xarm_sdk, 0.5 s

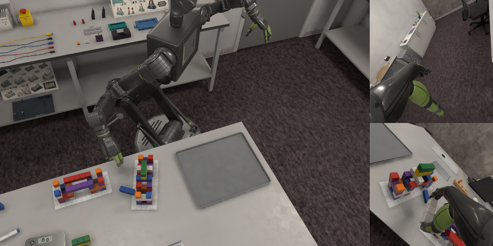R -8 -576 154, 0 0 -100, 85 -52 0, 69, tips 15 5 125, 24 89 125, 6 89 125, -10 43 56, -22 42 51. L 366 345 367, 0 0 -100, -100 0 0, 96, tips 15 12 123, 21 -106 124, 4 -106 125, -13 -107 122, -28 -104 102. Base. Camera 542 -1142 1469, -21 55 -81, 90 42 6
right.set_servo_cartesian([-7.9, -576.1, 153.7, 179.8, 0.1, 58.6])
right.set_gripper_position(611)
right.move_thumb(15.3, 4.6, 124.7)
right.move_index(23.7, 88.6, 125.4)
right.move_middle(6.0, 88.6, 124.9)
right.move_ring(-10.0, 43.3, 55.7)
right.move_little(-22.0, 41.9, 50.6)
left.set_servo_cartesian([366.0, 344.5, 367.1, -180.0, -0.1, -90.0])
left.set_gripper_position(850)
left.move_thumb(15.0, 12.0, 123.1)
left.move_index(21.1, -105.6, 124.2)
left.move_middle(4.0, -106.2, 125.3)
left.move_ring(-12.6, -106.9, 121.5)
left.move_little(-28.2, -104.4, 102.2)
base.move(0.0, 0.0, 0.0)

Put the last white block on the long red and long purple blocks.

right.set_servo_cartesian([-6.8, -577.1, 153.1, 180.0, 0.1, 58.6])
right.set_gripper_position(478)
right.move_thumb(17.2, 37.8, 120.5)
right.move_index(22.6, 72.6, 124.6)
right.move_middle(5.8, 71.5, 122.1)
right.move_ring(-10.2, 43.5, 55.6)
right.move_little(-21.6, 42.0, 50.5)
left.set_servo_cartesian([366.7, 344.0, 366.4, -180.1, 0.0, -90.0])
base.move(25.9, -76.1, -5.8)
